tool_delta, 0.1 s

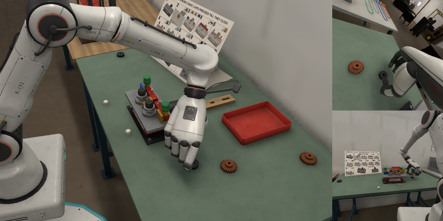R 80 724 649, 0 100 0, -30 0 -95, 30, tips 23 31 158, 23 101 156, 9 62 105, -14 57 93, -30 56 85. Base. Camera 755, 0 64 77, 100 0 0

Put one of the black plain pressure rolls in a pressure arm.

R500500504500500500498t500502497i500500500m500500500l500500499 B500500500
